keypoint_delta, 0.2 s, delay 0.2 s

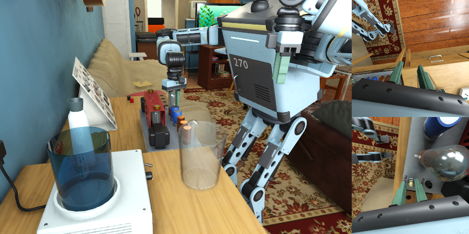R -5 408 1094, 0 100 -1, -81 -1 -59, 22. L 283 163 648, 0 100 0, -15 0 -99, 38. Base. Camera 496, 0 40 92, 100 -1 0

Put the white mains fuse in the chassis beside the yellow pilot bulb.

R471478532498499506504500498 B500500500
